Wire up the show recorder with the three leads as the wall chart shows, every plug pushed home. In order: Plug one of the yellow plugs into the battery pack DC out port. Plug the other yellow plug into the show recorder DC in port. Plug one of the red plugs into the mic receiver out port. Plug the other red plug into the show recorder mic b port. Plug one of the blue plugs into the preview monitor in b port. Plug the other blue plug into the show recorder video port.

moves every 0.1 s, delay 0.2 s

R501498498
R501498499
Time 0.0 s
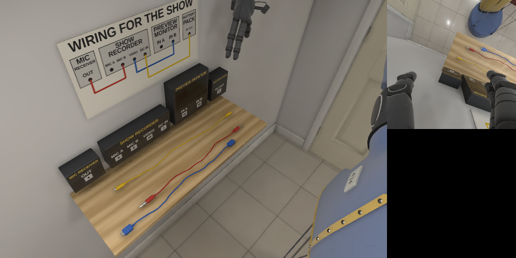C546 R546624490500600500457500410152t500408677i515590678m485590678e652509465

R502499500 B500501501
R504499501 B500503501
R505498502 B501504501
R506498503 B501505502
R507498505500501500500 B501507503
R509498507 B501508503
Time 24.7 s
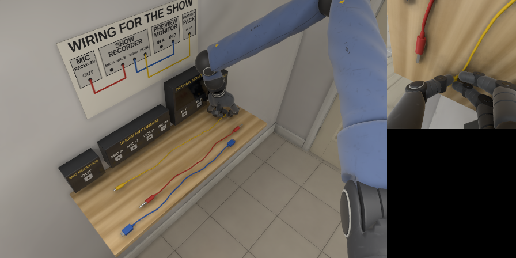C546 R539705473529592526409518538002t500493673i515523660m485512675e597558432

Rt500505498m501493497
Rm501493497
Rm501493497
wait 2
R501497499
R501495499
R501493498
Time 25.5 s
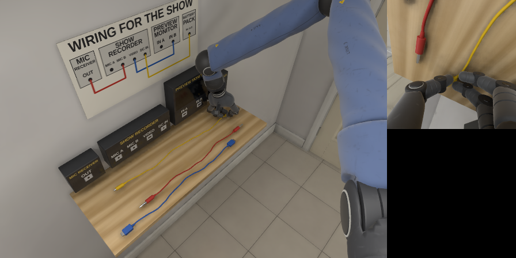C546 R539705473529592526409518538003t500493673i515523660m485512675e598558431

R501492498
R501492498
R500493499
R500494499
R500494499
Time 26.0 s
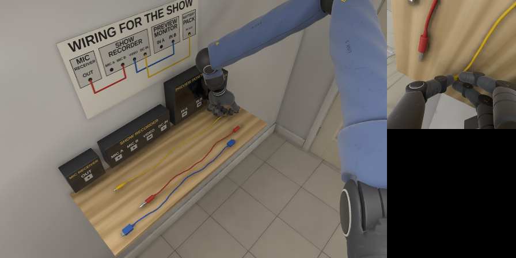C546 R539702473529592526409518538001t500494673i515523660m485512675e598556431

R501495499
hold
hold
hold
R502498498
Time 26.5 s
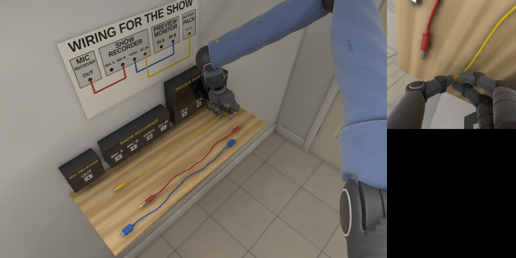C546 R539701473529592526409518538001t500494673i515523660m485512675e598555430

R505498498
R507498498
R508499498
R510499498
R510500498
R510500498
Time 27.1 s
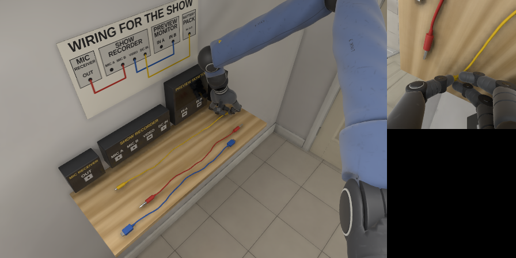C546 R542701473529592526409518538001t500494673i515523660m485512675e601554430

R508500499
R506501499
R504502499
R502503499
R501503499
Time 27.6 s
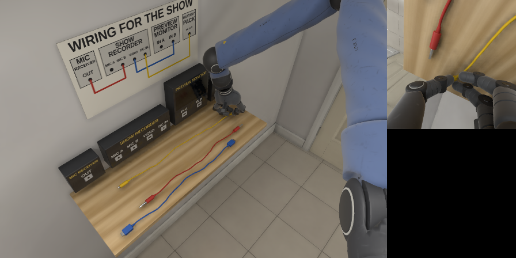C546 R546702473529592526409518538001t500494673i515523660m485512675e603554429

R501503499
R501502499
hold
hold
hold
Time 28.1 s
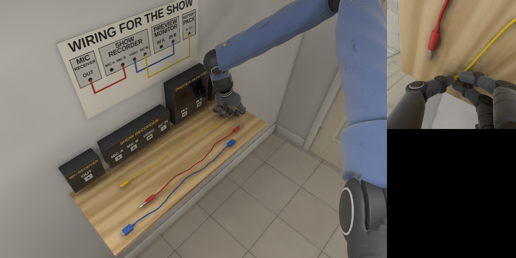C546 R546704473529592526409518538001t500494673i515523660m485512675e602555430

hold
R502499498
hold
hold
R501499499
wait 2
Rt500486502m500508499
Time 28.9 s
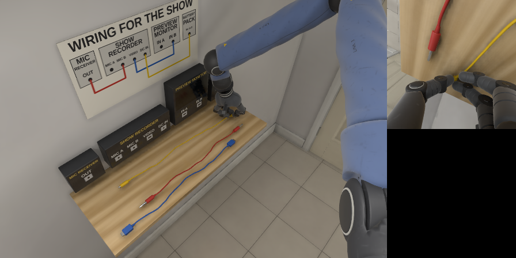C546 R546704473529592526409518538001t500494672i515523660m485513675e603555430

Rt500488500m500508498
Rt500489499
Rt500488502m500510502
Rt500492503m500505504
Rt500495504m500501503
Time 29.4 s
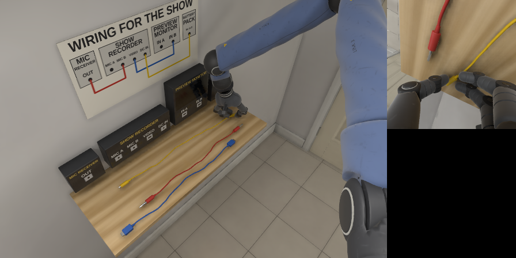C546 R547705473529592526409518538019t500481673i515523660m485521674e603555430

Rm500499503
hold
Rm500499501
Rm500499501
hold
hold
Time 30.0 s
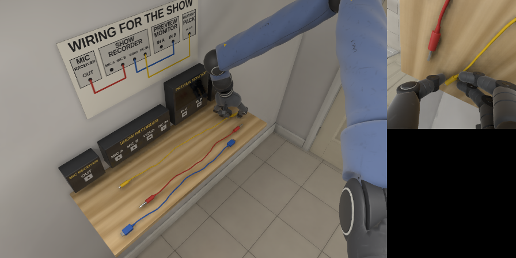C546 R546704473529592526409518538025t500476677i515523660m485522678e603555430

R501496499t500485493i500499500m500516487
R501493498500501501500t500488487m500513482
R501491498500502501500t500491483
R501490499499503501500t500501488m500498493e501496499
R501492500499503502500t500503494m500492498
R500494500499504503500t500504498m500494499
R501497499499506504500t500506500m500494500
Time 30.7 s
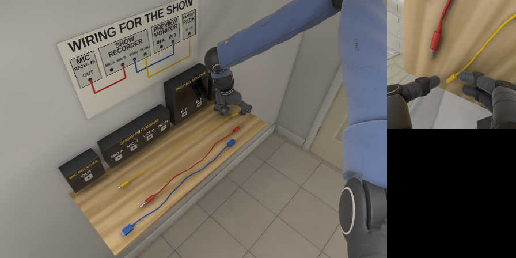C546 R547701473528593524410517541037t500467660i515523660m485531661e604552429

R502498500499507504500t500508500m500496500
R502498501498509505500t500504499i500497499m500497499
R502498502497511506500t500502500i500500501m500498500
R502498502497512507500t500502499i500498499m500497499
R503499503497512508500t500506497i500495498m500493498
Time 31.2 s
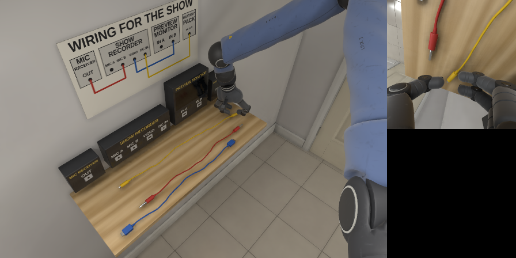C546 R547701474524595518415511552025t500474658i515521660m485523660e609553428

R503498503497513508500t500501500i500499500m500499500
R502498502497513508500i500502501m500502501
R501498501498512507500
R502499501498510506500
R502500500498508506500
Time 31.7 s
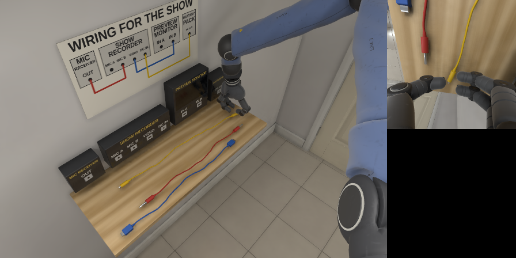C546 R547701475514599508429504570022t500476658i515521660m485521660e618554427

R501501499498507505500i500501500
R501502498499506504500
R501503499499505503500
R502503499499504502500
R501502499499503502500
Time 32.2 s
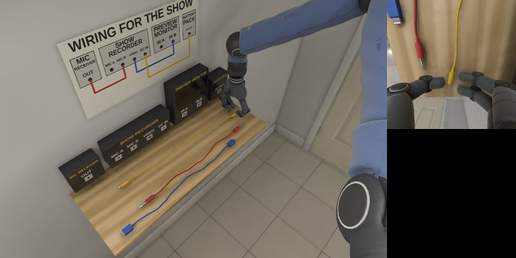C546 R548702475506600504439500579024t500476658i515522660m485522660e622555426

R501502498500503502500
R501502498500502502500
R501500498500501501500
hold
R500498499
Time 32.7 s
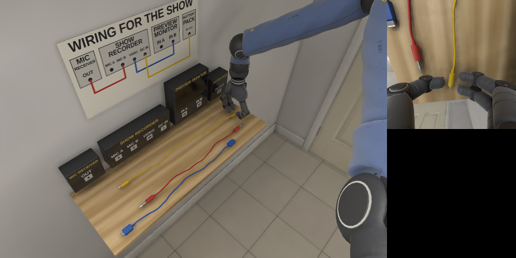C546 R548705475503600502443500582024t500476658i515522660m485522660e624556426

hold
hold
R501500499
R500501499
R500503499
R499504498
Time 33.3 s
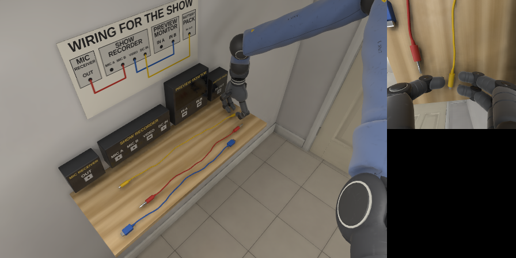C546 R548705475503600502443500582024t500476658i515522660m485522660e624556426

R499505498
R500504499500501500500
R501503499
R500501499
R500500499
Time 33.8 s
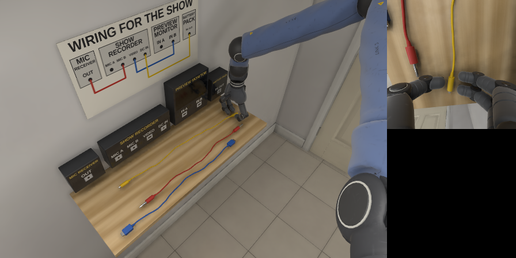C546 R547708475503600502444500583024t500476658i515522660m485522660e623559427

hold
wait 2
R501499498t500505500i500495500m500495500
hold
R501499499t500505500i500495500m500495500
Rt500503500i500495500m500495500
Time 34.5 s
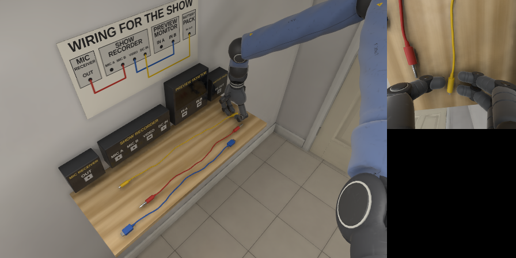C546 R547709475503600502444500583018t500479658i515519660m485519660e623559427

Rt500503500i500495500m500495500
Rt500503500i500495500m500495500
Rt500503500i500495500m500495500
Rt500499500i500495500m500499500
Rt500500499i500500499m500499499
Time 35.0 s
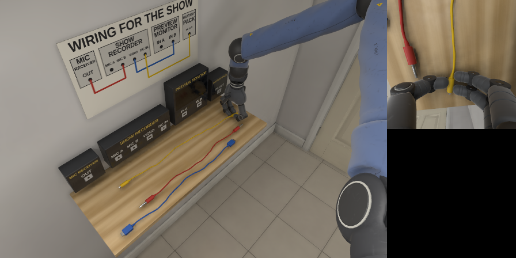C546 R547709475503600502444500583007t500483659i515513660m485513660e623559427

Rt500503498i500498499m500497498
Rt500506497i500497498m500495498
hold
Rt500506497i500496498m500495498
R501496498t500509495i500493497m500492496
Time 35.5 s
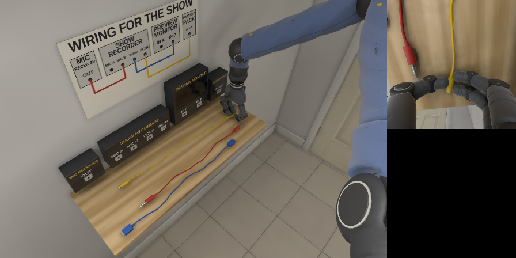C546 R547709475503600502444500583006t500484658i515512659m485512660e623559427

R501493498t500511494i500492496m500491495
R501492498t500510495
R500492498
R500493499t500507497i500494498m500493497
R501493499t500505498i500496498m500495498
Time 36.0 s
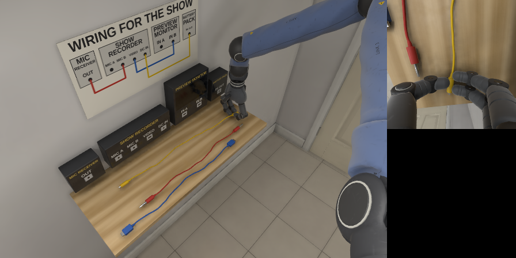C546 R547707475503600502444500583004t500485658i515511659m485512660e624558427

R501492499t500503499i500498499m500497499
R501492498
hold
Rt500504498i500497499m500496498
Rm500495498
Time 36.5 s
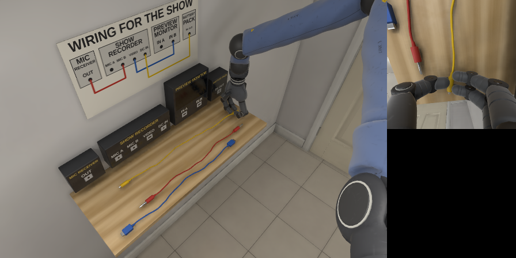C546 R547704475503600502444500583004t500485658i515511660m485512660e624556426

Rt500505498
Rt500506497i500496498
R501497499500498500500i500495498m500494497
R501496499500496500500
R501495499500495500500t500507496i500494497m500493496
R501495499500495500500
